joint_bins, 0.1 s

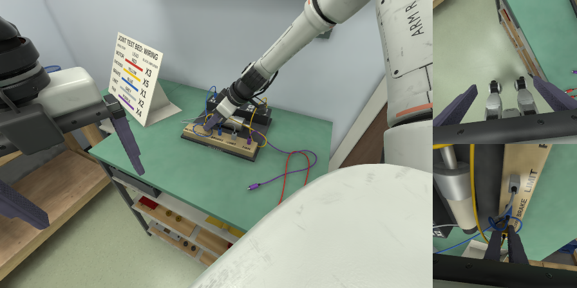R joints -43 143 -5 98 -148 -14 91, 562 -377 69, 52 23 -82, -41 91 0, 13. L joints 112 12 -85 96 -68 97 -94, 372 -10 245, 0 0 -100, 0 -100 0, 128. Torso joints 358. Base. Head -40 44. Camera 132 -53 491, 55 -47 -69, -65 -76 0

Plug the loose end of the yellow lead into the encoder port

126 127 129 127 128 129 127 0 128 128 128 128 128 128 128 255 128 128 128 128 128 128
